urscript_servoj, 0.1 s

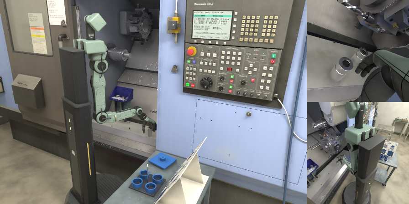R joints 9 -8 101 -4 -56 6, 525 -61 700, 0 0 -100, 97 -25 0, 79, tips 20 7 149, 30 105 150, 9 105 149, -13 48 79. Torso joints 644. Base. Camera -758 -1524 1688, 63 70 -34, 74 -67 2
servoj([0.1558, -0.1326, 1.7548, -0.0648, -0.9840, 0.1120])
rq_move(80)
set_thumb([0.020, 0.007, 0.149])
set_index([0.030, 0.105, 0.150])
set_middle([0.009, 0.105, 0.149])
set_ring([-0.013, 0.048, 0.079])
set_torso([0.644])
set_base([0.000, 0.000, 0.0000])

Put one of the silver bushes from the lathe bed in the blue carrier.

servoj([0.0978, -0.0951, 1.7210, -0.1930, -1.0021, 0.3257])
set_ring([-0.013, 0.048, 0.080])
set_base([0.000, 0.000, -0.0005])
